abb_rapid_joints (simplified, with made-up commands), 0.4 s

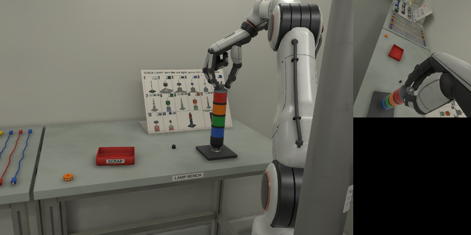R joints 42 28 58 -1 115 -129, 583 -297 275, 1 -1 -100, 64 77 0, 20, tips 21 46 176, 34 88 179, 9 88 177, -14 60 80, -31 60 72. Torso joints 389. Camera -215 487 461, 77 -57 -28, -58 -81 4
MoveAbsJ [42.3,28.3,58.2,-1.1,115.0,-128.7], v10, fine, tool0;
g_MoveTo 20.3;
Set_thumb [21.3,46.5,176.3];
Set_index [34.2,87.8,178.5];
Set_middle [9.0,88.3,177.4];
Set_ring [-14.2,59.8,79.6];
Set_little [-31.4,59.6,72.2];
Set_torso [388.9];

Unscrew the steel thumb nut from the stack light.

MoveAbsJ [41.7,14.3,77.7,9.3,83.9,-91.7], v200, fine, tool0;
g_MoveTo 30.3;
Set_thumb [21.4,41.5,176.3];
Set_index [34.1,92.6,178.5];
Set_middle [9.0,93.8,177.4];
Set_ring [-14.1,57.7,88.0];
Set_little [-30.4,57.6,77.2];
